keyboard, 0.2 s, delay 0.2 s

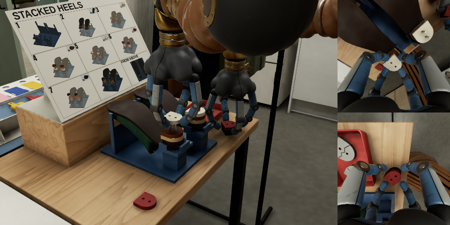R 189 499 946, 0 100 0, 18 0 -98, 61, tips 0 -40 179, 40 0 179, 0 40 179, -40 0 179. L 7 374 751, 0 100 0, 56 0 83, 42, tips 0 31 179, 30 0 179, 0 -31 179, -31 0 179. Camera 529, 0 44 90, 100 1 0

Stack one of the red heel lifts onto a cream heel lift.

R> x17 thumb 0 3 0 index -3 0 0 middle 0 -3 0 ring 3 0 0 L> d1 f3 x15
